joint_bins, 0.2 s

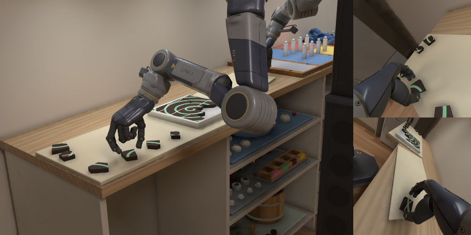R joints 47 69 -9 2 41 -93 -127, 484 -503 45, 1 1 -100, 24 97 1, 48, tips 15 16 125, 23 78 126, 6 78 125, -10 40 66, -21 39 59. L joints -59 -31 56 115 -11 -87 76, 334 382 45, 0 1 -100, -39 -92 -1, 42, tips 15 -18 124, 24 -75 125, 7 -75 125, -10 -40 66, -22 -39 59. Torso joints 695. Base. Camera -543 1140 532, 64 -69 -34, -74 -67 -4

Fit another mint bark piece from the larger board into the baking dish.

128 128 128 128 128 128 128 127 128 128 128 128 128 128 128 128 128 128 128 128 128 128 128 130 127 125 125 128 132 130 111 128 128 128 128 128 128 128 128 128 128 128 128 128 128 128 128 128 128 128
